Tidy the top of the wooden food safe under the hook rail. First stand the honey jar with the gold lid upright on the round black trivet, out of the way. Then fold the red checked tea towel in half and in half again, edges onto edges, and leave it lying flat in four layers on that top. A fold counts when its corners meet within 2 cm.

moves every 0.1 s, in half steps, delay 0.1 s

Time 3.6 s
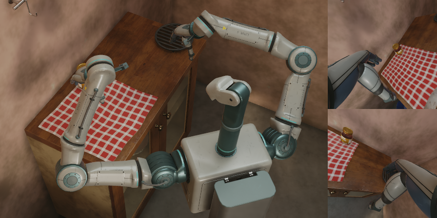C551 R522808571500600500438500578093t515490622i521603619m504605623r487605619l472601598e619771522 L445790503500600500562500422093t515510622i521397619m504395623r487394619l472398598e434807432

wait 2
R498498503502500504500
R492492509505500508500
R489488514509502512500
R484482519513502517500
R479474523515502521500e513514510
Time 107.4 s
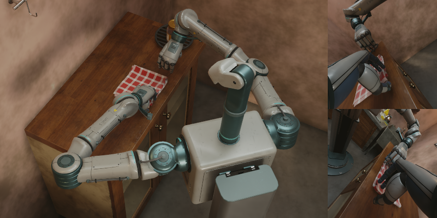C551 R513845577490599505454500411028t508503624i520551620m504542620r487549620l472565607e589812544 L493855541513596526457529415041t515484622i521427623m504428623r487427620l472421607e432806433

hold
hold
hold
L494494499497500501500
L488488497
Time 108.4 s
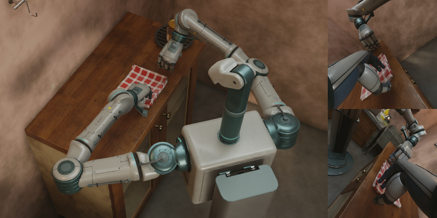C551 R513845577490599505454500411028t508503624i520551620m504542620r487549620l472565607e589812544 L488850539511597523456525414041t515484622i521427623m504428623r487427620l472421607e433807430

R500500500 L481482496
L483484497496500502500
L486486496
L492492498497502501500
hold
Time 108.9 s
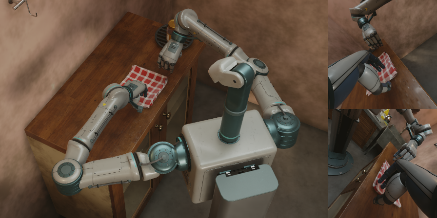C551 R513845577490599506454500411028t508503624i520551620m504542620r487549620l472565607e589811544 L483845537510598519456521413041t515484622i521427623m504428623r487427620l472421607e433806428

hold
hold
R495502501 L506502501500492500500
R491504504 L512502503502486501500
R491506504 L516500505503484499500
R490508505 L516500508503480499500
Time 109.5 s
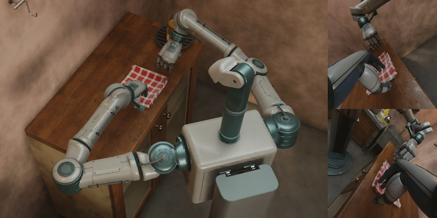C551 R512845577490599505454500411028t508503624i520551620m504542620r487549620l472565607e587811544 L484846538508598519460521411041t515484622i521427623m504428623r487427620l472421607e433806429

R487510506 L518502509502476501500
R487510506 L518504509503474499500
R490510505 L517504510503474499500
R491510504 L516504512503474499500
R491512504 L514506515503472499500e496488542
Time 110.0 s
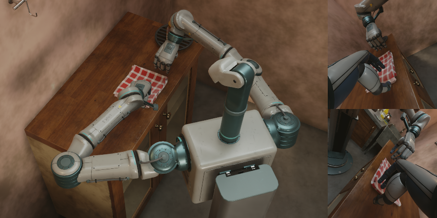C551 R509848579490599505454500411028t508503624i520551620m504542620r487549620l472565607e582810542 L489846540504597523480523405041t515484622i521427623m504428623r487427620l472421607e432803434

R493514503 L513506517503472499500
R496514502 L512506519503472499500
R497512501 L510506518503472499500e499482556
R500514500 L508510514503472499500
R500514500 L507514516503474499500
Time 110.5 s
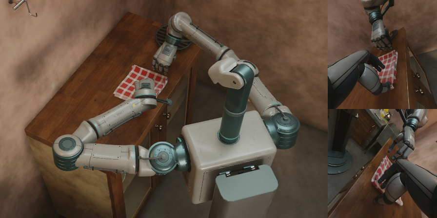C551 R507851579490599505454500411028t508503624i520551620m504542620r487549620l472565607e579811541 L492848545498597526505526403041t515484622i521427623m504428623r487427620l472421607e431798447

R500514500e498516499 L503516518502478501500
R499512502 L502516520502480501500
R499512502 L501516517502480501500
R500508500 L499512513500484500500
R501506498 L500508507500492500500
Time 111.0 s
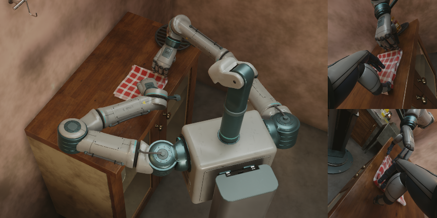C551 R507855579490599505454500411028t508503624i520551620m504542620r487549620l472565607e579813541 L492852550493596527526528407041t515484622i521427623m504428623r487427620l472421607e433796461

R500506500 L499504502
R500508500
R500508500 L498504499
R502510501
R502510501 L500502500
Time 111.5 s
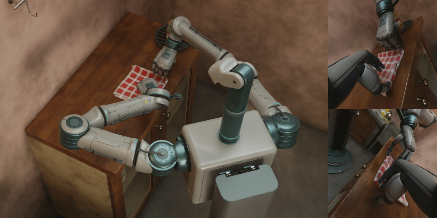C551 R507857579490599506454500411028t508503624i520551620m504542620r487549620l472565607e579814541 L492853551492596526529528408041t515484622i521427623m504428623r487427620l472421607e434796464

R500508500 L500502500
R500506500
hold
hold
Rt500499500 L499504502
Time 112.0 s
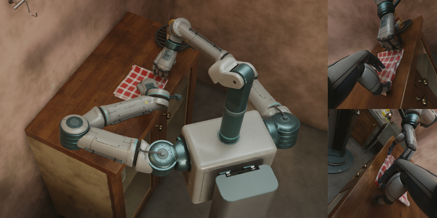C551 R507858579490599506454500411028t508503624i520550620m504542620r487549620l472565607e579815541 L492854551492596526529528408041t515484622i521427623m504428623r487427620l472421607e434796464

Rt501499500 L499508502
Rt501498500 L499510502
Rt501497500 L501510503
Rt502497500 L502510501
Rt501500500 L502508501
